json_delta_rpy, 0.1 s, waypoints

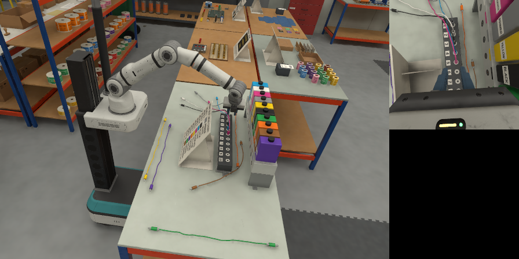R 715 -42 242, 0 42 -91, 100 0 0, 27. Base. Camera 599 -1275 1066, -5 78 -62, 99 12 7

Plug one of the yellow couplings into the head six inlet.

{"arm": {"position": {"x": -15.3, "y": -21.7, "z": 31.1}, "rotation": {"roll": -5.5, "pitch": -0.1, "yaw": 0.5}}, "base": {"forward": 0.1, "left": 0.0, "turn_left": 0.0}}
